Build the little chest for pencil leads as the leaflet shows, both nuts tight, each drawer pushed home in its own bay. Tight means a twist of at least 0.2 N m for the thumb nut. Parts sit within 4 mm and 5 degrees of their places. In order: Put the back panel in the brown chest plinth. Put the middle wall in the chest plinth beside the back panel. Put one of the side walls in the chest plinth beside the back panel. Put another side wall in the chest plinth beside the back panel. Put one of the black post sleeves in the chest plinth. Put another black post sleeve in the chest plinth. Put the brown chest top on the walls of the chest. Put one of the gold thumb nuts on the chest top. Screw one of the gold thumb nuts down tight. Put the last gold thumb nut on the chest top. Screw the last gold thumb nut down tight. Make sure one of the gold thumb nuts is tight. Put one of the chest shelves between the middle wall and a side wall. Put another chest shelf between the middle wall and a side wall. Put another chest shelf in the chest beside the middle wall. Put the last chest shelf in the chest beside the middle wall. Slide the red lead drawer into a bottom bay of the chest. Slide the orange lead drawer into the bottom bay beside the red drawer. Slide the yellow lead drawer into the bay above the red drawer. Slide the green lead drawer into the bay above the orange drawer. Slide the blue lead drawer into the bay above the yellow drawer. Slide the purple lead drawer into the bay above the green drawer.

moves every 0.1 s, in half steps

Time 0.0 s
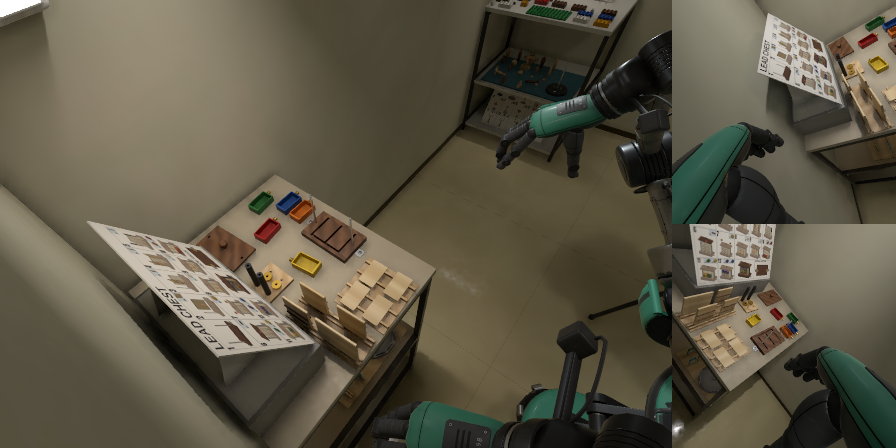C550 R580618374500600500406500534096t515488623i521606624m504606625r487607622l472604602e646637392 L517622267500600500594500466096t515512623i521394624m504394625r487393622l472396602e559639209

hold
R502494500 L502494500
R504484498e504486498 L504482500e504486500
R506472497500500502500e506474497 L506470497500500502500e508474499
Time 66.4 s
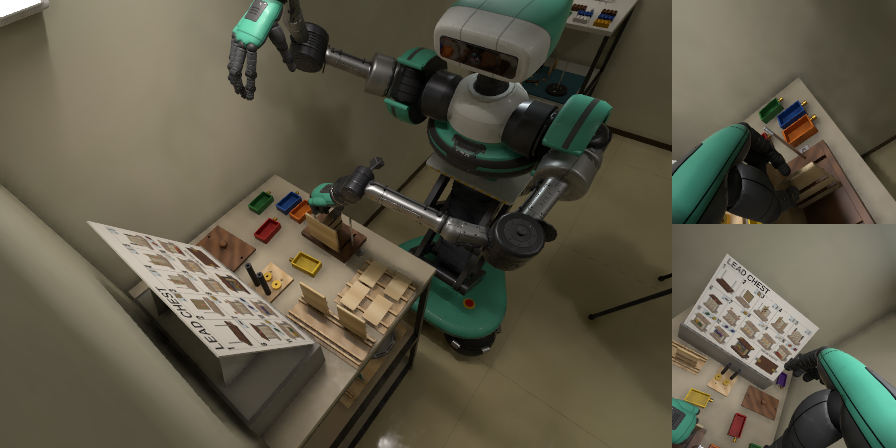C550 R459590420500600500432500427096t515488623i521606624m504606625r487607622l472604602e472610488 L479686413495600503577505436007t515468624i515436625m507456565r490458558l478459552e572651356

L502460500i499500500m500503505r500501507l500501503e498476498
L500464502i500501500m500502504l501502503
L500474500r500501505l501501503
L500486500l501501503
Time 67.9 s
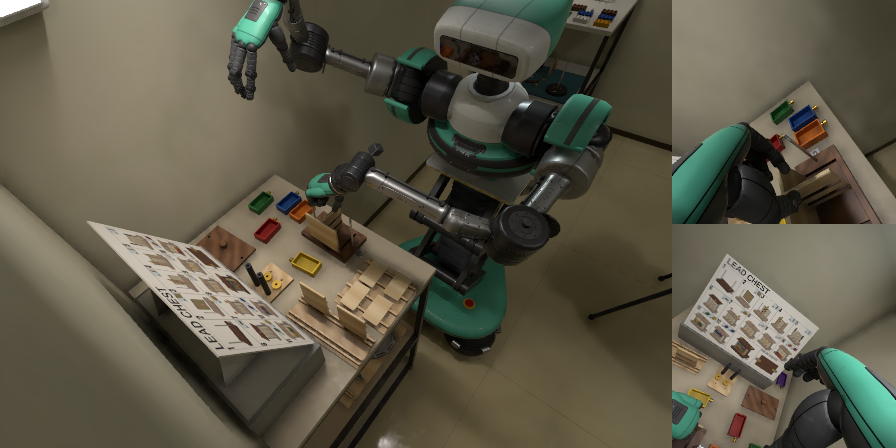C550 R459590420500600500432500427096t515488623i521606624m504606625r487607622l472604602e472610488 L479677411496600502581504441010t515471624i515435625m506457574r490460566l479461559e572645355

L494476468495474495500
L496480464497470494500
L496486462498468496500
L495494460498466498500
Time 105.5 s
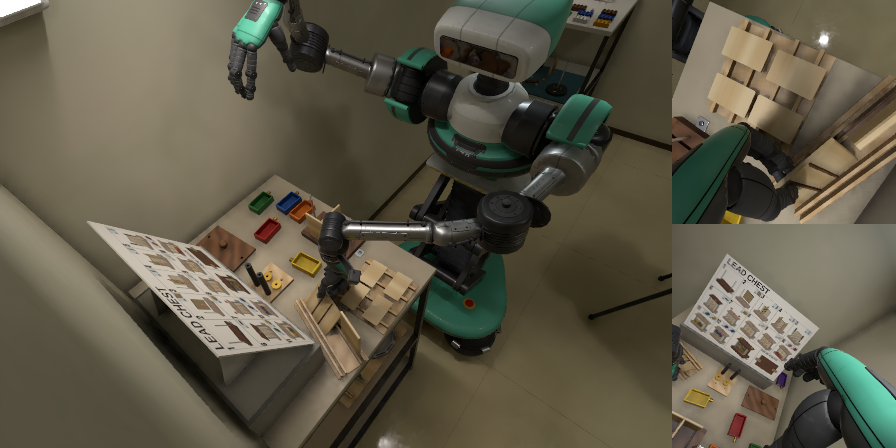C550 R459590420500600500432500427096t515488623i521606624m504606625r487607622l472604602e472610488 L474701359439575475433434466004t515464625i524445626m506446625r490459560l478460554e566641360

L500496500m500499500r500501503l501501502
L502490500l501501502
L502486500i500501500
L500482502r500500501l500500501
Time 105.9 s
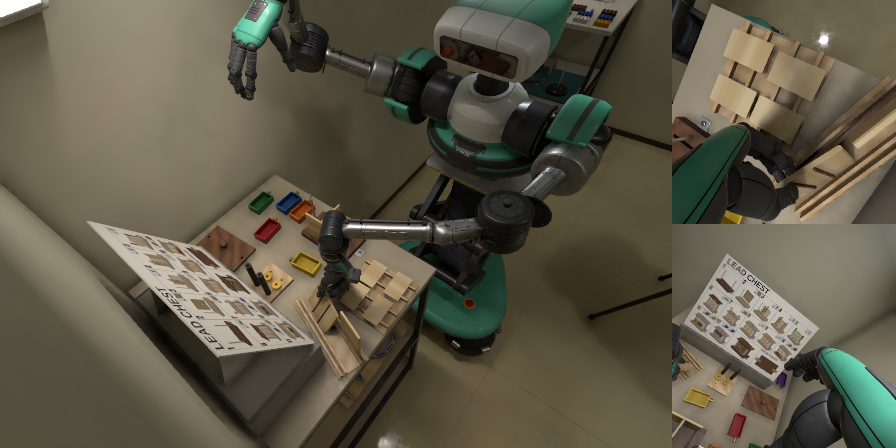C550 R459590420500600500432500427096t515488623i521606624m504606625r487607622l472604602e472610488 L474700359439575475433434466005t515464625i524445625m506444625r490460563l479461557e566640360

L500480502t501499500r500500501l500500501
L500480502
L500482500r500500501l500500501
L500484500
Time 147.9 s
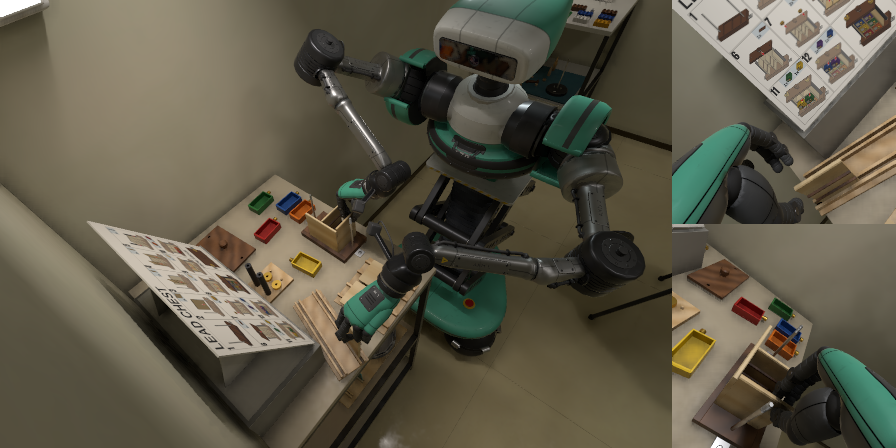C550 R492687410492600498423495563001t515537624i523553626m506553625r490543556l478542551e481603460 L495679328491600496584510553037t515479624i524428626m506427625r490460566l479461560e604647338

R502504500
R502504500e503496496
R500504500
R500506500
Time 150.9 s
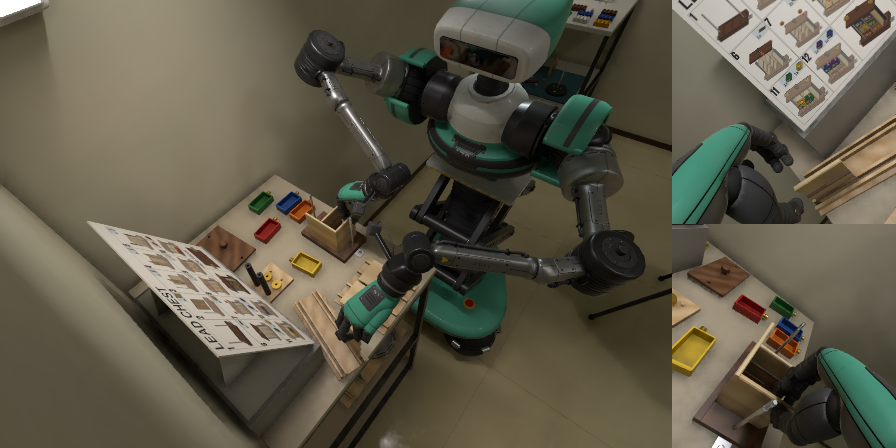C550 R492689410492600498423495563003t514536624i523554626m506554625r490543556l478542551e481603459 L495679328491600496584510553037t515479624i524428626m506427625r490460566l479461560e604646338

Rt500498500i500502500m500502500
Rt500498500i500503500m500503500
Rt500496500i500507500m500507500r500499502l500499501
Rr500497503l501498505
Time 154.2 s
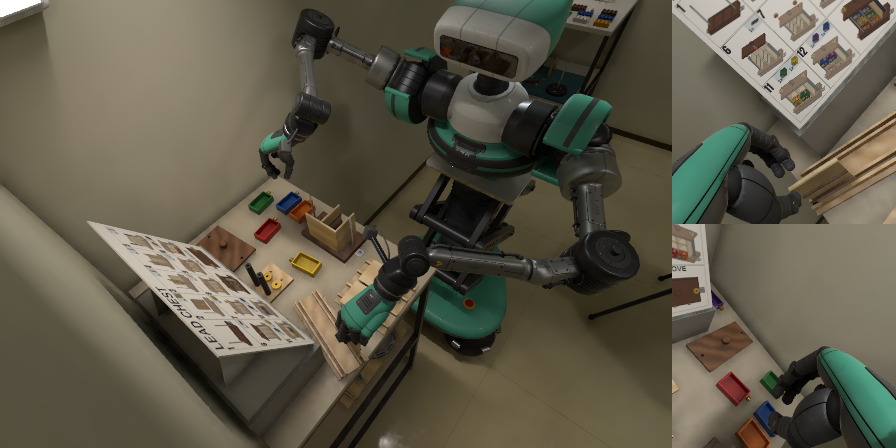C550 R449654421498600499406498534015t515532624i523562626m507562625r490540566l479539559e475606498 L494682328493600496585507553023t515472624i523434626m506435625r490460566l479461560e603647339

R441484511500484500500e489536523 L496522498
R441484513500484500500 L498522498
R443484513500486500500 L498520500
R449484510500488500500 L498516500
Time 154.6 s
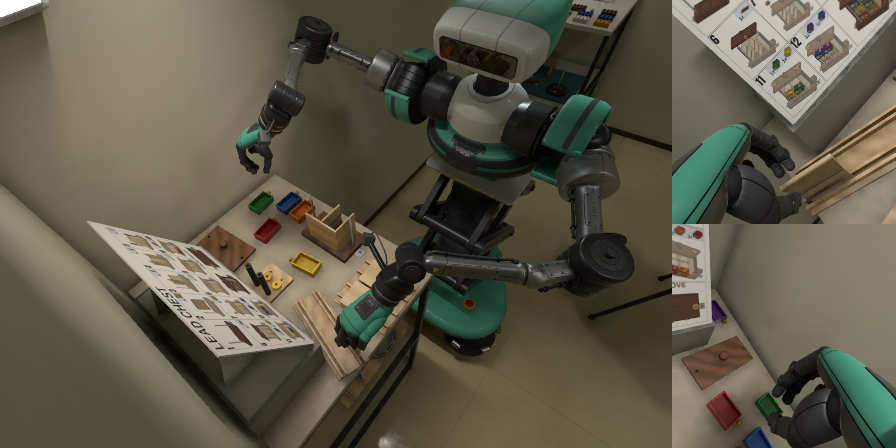C550 R436651424499600499403499523015t515532624i523562626m507562625r490540566l479539559e474612503 L493687328494600497585507553023t515472624i523434626m506435625r490460566l479461560e602649339

R459488509502490500500 L500514500
R470492506500492500500 L500510500
R480494500500494500500 L500506500
R490496499
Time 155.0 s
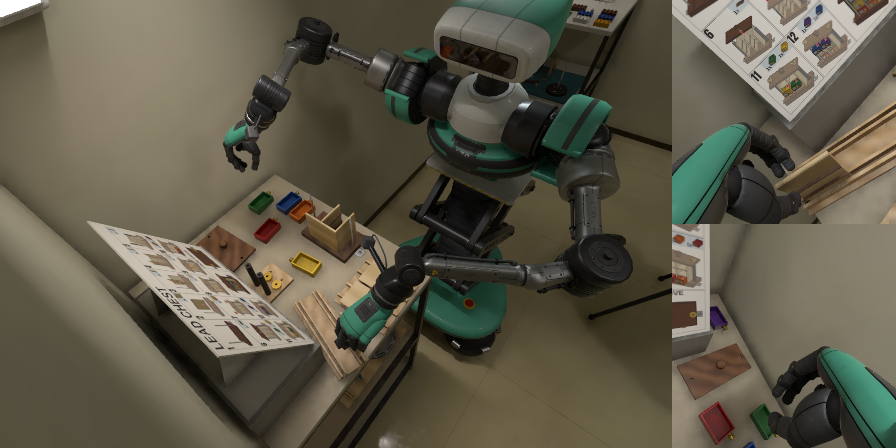C550 R430649425500600500402500518015t515532624i523562626m507562625r490540566l479539559e474613504 L493689328494600497585507553023t515472624i523434626m506435625r490460566l479461560e602650339

R498498500
hold
hold
hold
L500500500
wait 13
Lt500497500i500503500m500502500
Lt500494500i500506500m500504500
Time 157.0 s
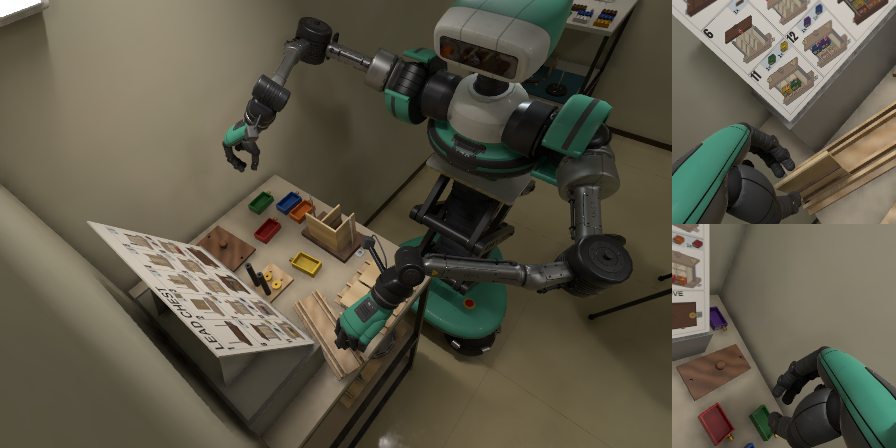C550 R430649425499600500402499518015t515532624i523562626m507562625r490540566l479539559e474613504 L493689328494600497585507553022t515472624i523435626m506435625r490460566l479461560e602650340

Lt500494500i500506500m500504500
Lt500495500i500506500m500505500
Lt500495500i500506500m500505500
Lt500495500i500506500m500505500
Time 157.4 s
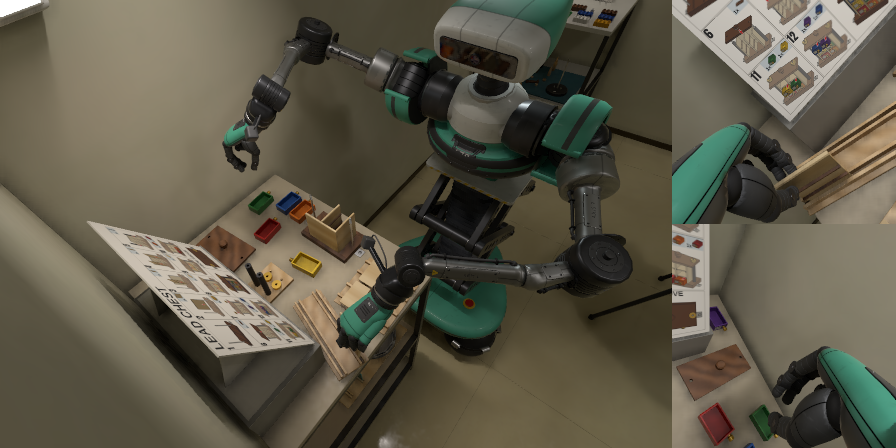C550 R430649425499600500402499518015t515532624i523562626m507562625r490540566l479539559e474613504 L493689328494600497585507553009t515465625i524443626m506441625r490460566l479461560e602650340

Lt500495500i500507500m500505500
Lt500499500i500502499m500505500
Lm500505500
Lt500495498i499506498m500501499
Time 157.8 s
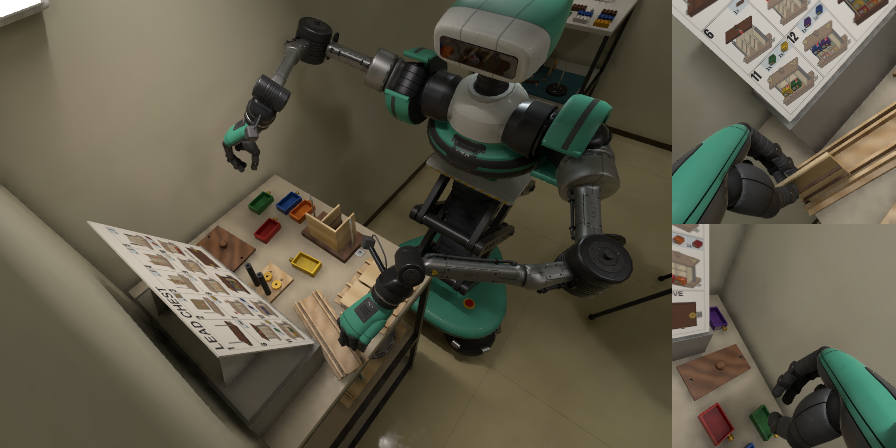C550 R430649425499600500402499518015t515532624i523562626m507562625r490540566l479539559e474613504 L493689328494600497585507553004t515464625i524445626m506446626r490460566l479461560e602650340

Lt501488496i499508498m500502498r500500498l500500499
Lt501483495i498510498m499504497r500500497l501500497
Lt501483494i497510497m499506497
Li497511496r500500497l501499497
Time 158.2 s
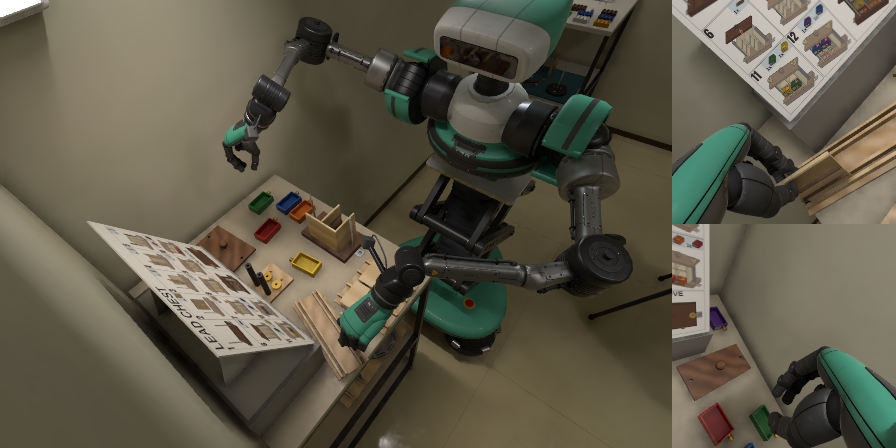C550 R430649425499600500402499518015t515532624i523562626m507562625r490540566l479539559e474613504 L493689328494600497585507553001t515462625i525446627m506445625r490460564l479461557e602650340

L502500502500496498500r500500497l500500497
L504500503500494498500
L505498507500492500500r500500497l500500498
L507498509500490500500
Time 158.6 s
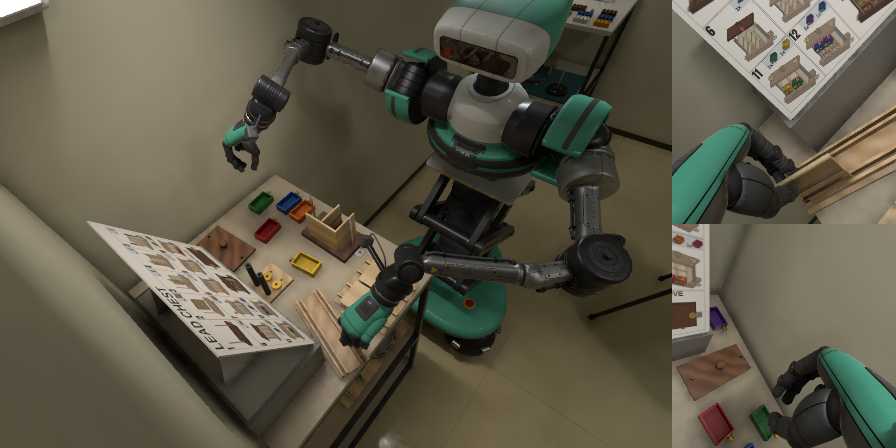C550 R430649425499600500402499518015t515532624i523562626m507562625r490540566l479539559e474613504 L493689329494600497582506556001t515462625i525447626m506446625r490460560l479461554e602650340

L507498509500488500500t502484494r500499497l500499498
L507500511500486500500
L507500511500486500500
L507500511500486500500r500499498l500499499
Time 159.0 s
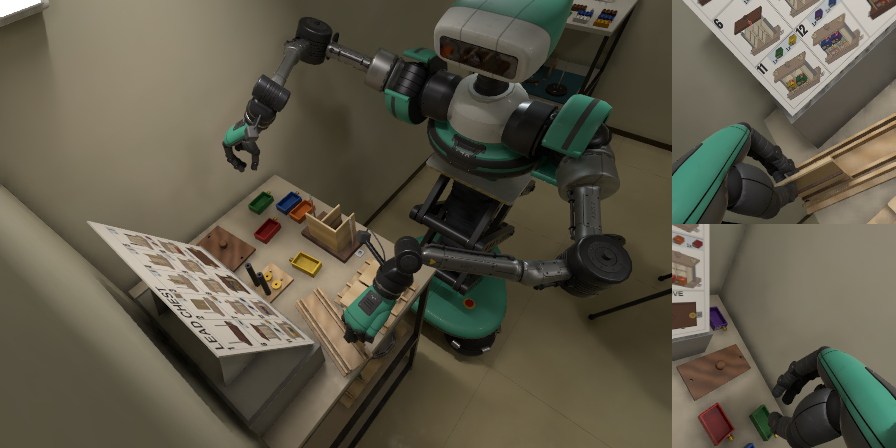C550 R430649425499600500402499518015t515532624i523562626m507562625r490540566l479539559e474613504 L495689331494600496576507564001t514462625i525448626m506445625r490459558l479460552e602651340

L507500509500486500500
L507498511500488500500
L508500513500488500500e494492501
L506500513500486500500t503484495r500499499l500499499
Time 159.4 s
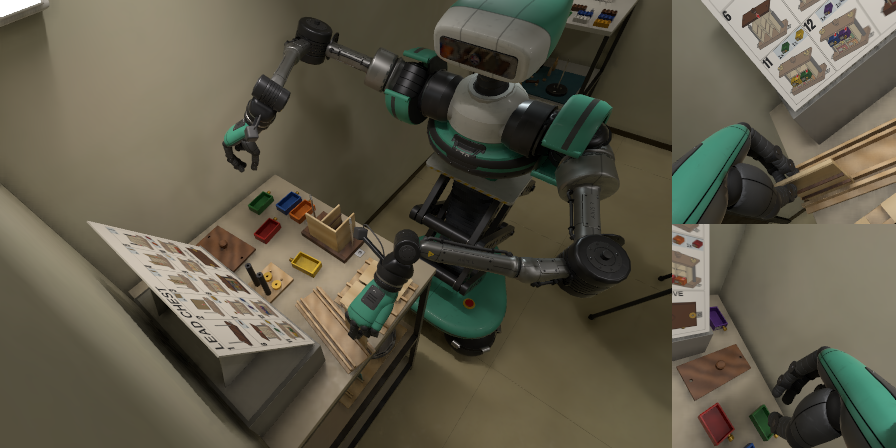C550 R430649425499600500402499518015t515532624i523562626m507562625r490540566l479539559e474613504 L497689333495600496569507572001t514462624i525448626m506445625r490458556l478459551e601650340

L506500513500486498500
L505500511500486498500
L503498510500488500500
L503500510500490500500
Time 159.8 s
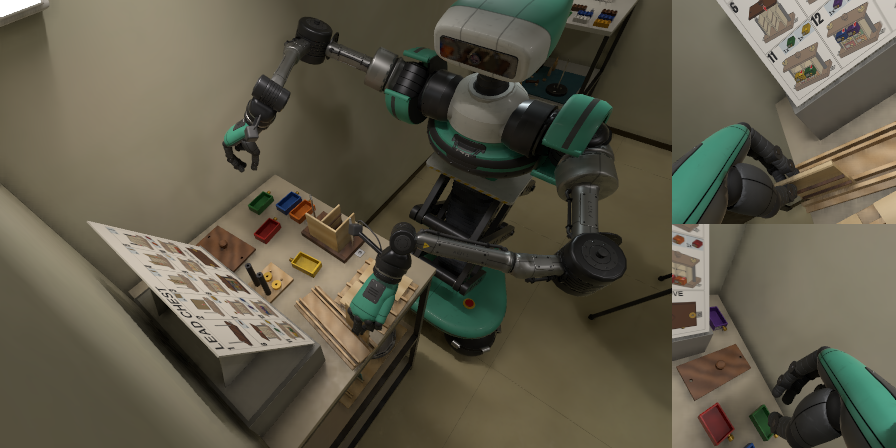C550 R430649425499600500402499518015t515532624i523562626m507562625r490540566l479539559e474612504 L497689336495600495562507578001t514462625i525448626m506445625r490457556l478458551e599650340

L503500508500492500500t504483494m500507496
L501500508
L500500504500498500500
hold
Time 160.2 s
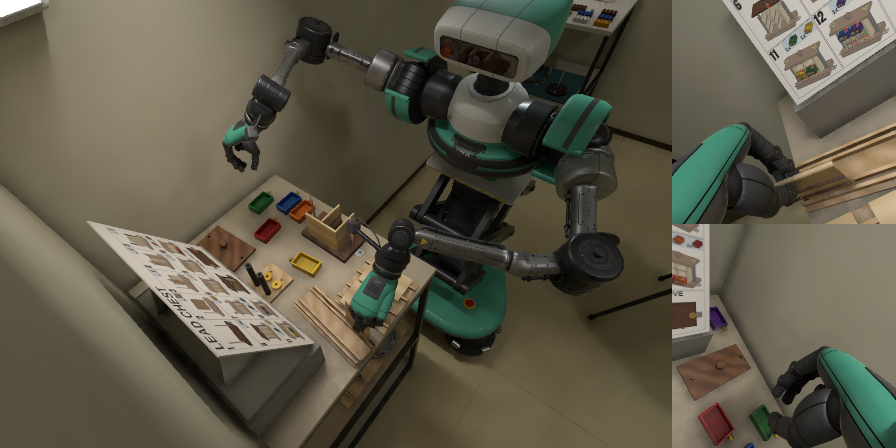C550 R430649425499600500402499518015t515532624i523562626m507562625r490540566l479539559e474612504 L498689337495600495559507581001t514462625i525448626m507444625r490457556l478458551e598650340

hold
hold
Lt505484494
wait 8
Lt506483494
hold
hold
hold
hold
L500498502500504500500
L500496500500510500500
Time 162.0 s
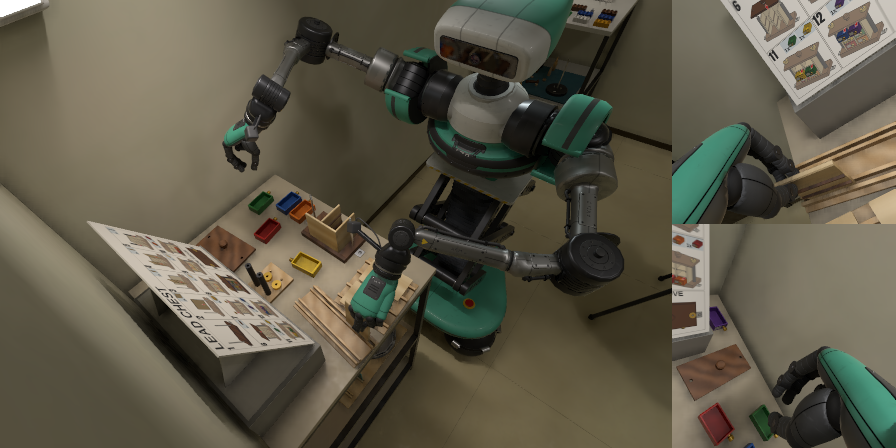C550 R430649425499600500402499518015t515532624i523562626m507562625r490540566l479539559e474612504 L498689337495600495560507579001t515462625i525448626m507445625r490457556l478458551e599650340

L502494500500516500500
L502490500500518500500
L502476500500516500500
L502460504500514500500
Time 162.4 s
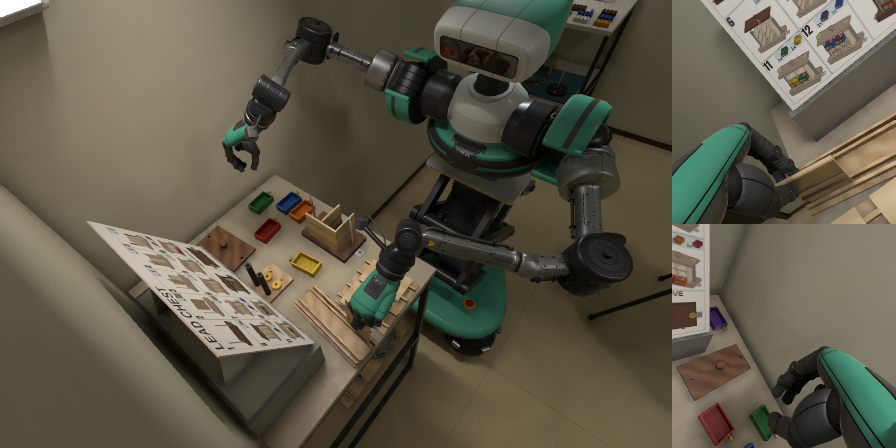C550 R430649425499600500402499518015t515532624i523562626m507562625r490540566l479539559e474612504 L498685337495600495570507571001t516462625i525447626m506445624r490457556l478458551e601649340

L500456514500516500500
L493462523502520500500
L487468528502522498500
L485472530500524498500
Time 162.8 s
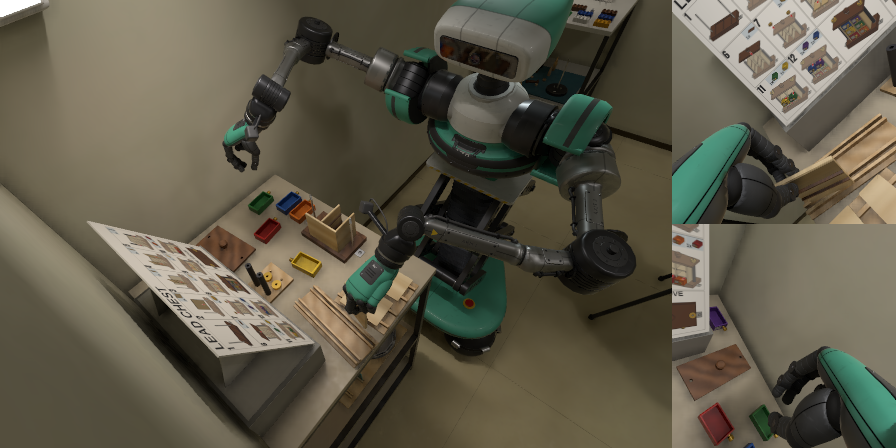C550 R430649425499600500402499518015t515532624i523562626m507562625r490540566l479539559e474612504 L496677342495600497580506560001t516462625i525447626m506445624r490457556l478458551e601647339

L486472532500526500500e492484501
L486472534500526500500
L486472532500524500500
L484470532500524500500
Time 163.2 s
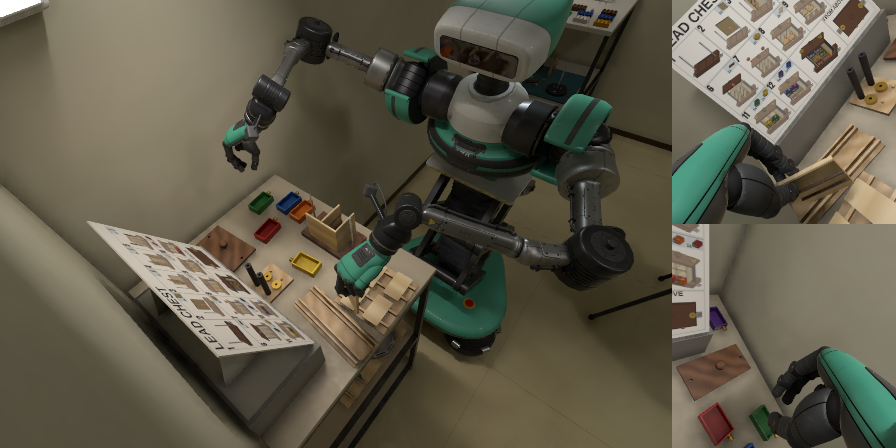C550 R430649425499600500402499518015t515532624i523562626m507562625r490540566l479539559e474612504 L494672348495600497589506546001t516462625i525447626m506445624r490457556l478458551e599644340

L484472532500526498500
L486472532502526498500
L486470534502524500500
L484470536500524500500
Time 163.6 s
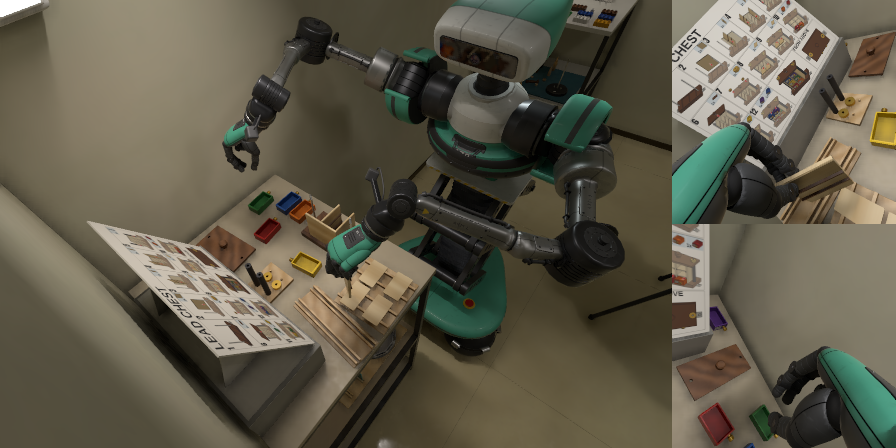C550 R430649425499600500402499518015t515532624i523562626m507562625r490540566l479539559e474612504 L490665356496600498597504526001t516462625i525447626m506445624r490457556l478458551e595642341

L484472536500526498500
L484474536500526498500
L484480536500524500500
L485486540500524500500
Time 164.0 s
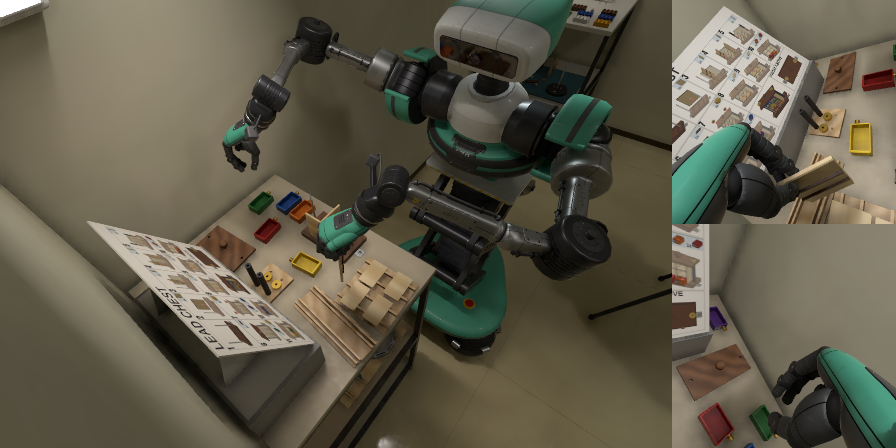C550 R430649425499600500402499518015t515532624i523562626m507562625r490540566l479539559e474612504 L486661364497600499600503507001t516462625i525447626m506445624r490457556l478458551e590640343

L483488544500526500500
L483490546500526500500e475492513
L481492545502524498500t504483494i496511496m499506498
L479492547502524498500
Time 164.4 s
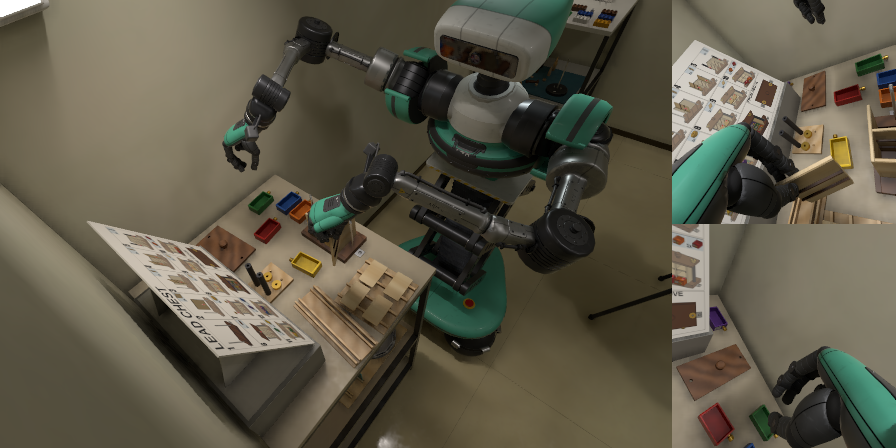C550 R430649425499600500402499518015t515532624i523562626m507562625r490540566l479539559e474612504 L483659373497600499599502490001t516462625i525447626m506445624r490457556l478458551e584639346

L479492547500526500500
L479492547500526500500
L481492547500524500500
L481490547500524500500
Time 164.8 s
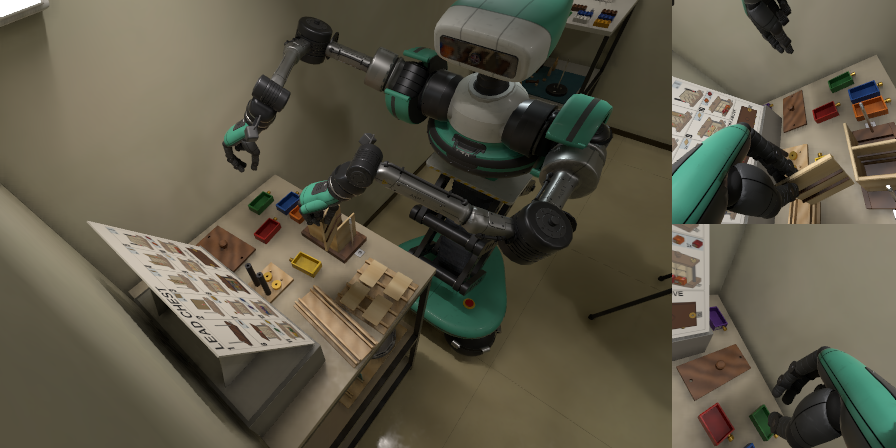C550 R430649425499600500402499518015t515532624i523562626m507562625r490540566l479539559e474612504 L478657383498600500596502471001t516462625i524447627m506446625r490457556l478458551e577638351

L479490547500526500500
L479490547500524498500
L481494547500520498500
L483498546500518500500
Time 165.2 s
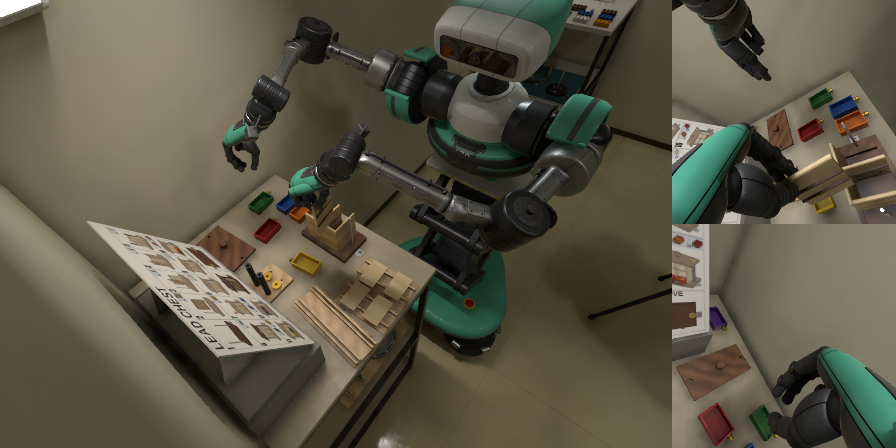C550 R430649425499600500402499518015t515532624i523562626m507562625r490540566l479539559e474612504 L473656395499600500588500453001t516462625i524447626m506446625r490457556l478458551e569637358

L485502546500516500500e477492523
L486504548500514500500e481484522
L486506548500512500500e483482522
L486504550500512500500e483478524
